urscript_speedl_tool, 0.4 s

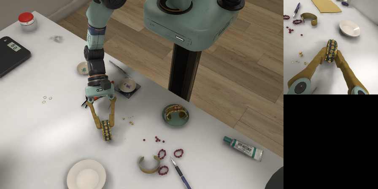R -111 733 442, 16 57 -80, -98 0 -20, 20. Camera 1525, 0 80 60, 100 -1 0

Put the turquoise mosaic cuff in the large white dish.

speedl(in_tool([0.009, 0.001, -0.006, 0.00, 0.00, 0.00]), a=5)
rq_move(255)
